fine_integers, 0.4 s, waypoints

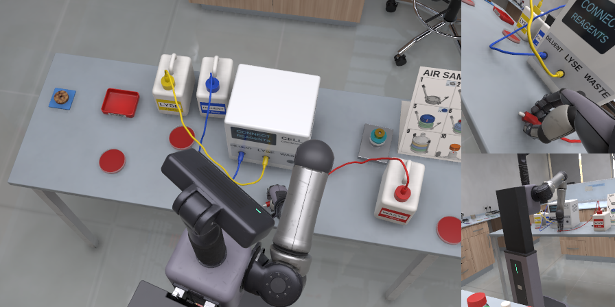R 353 -20 866, -3 18 -98, 88 48 6, 20, tips 12 23 105, 18 56 105, 3 55 105, -11 57 102. Base. Camera -214 -244 2538, 36 22 -91, 41 -91 -6
35266,-1967,86586,-15372,-25952,-2091,2044,1243,2251,10451,1820,5560,10522,328,5549,10500,-1080,5655,10208,0,0,0

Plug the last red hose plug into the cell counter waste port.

35127,-1828,86368,-12807,-27159,-1884,2045,1252,2244,10427,1823,5619,10520,322,5570,10551,-1075,5638,10205,22,7,3
